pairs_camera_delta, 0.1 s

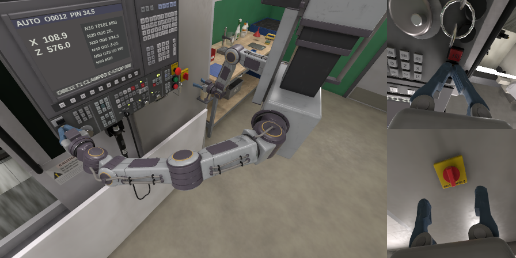R 34 -315 1225, -77 -49 41, -63 51 -58, 72. L -421 4 595, -78 -49 40, -63 53 -57, 0. Base. Camera 1852, 6 -70 -71

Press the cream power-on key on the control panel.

R: position x=+0 y=+0 z=+0 rotation rx=+0.0 ry=-0.1 rz=+0.0 | L: position x=-1 y=+0 z=+1 rotation rx=+0.0 ry=+0.0 rz=-0.1 | base forward=+0 left=+0 turn_left=+0.0
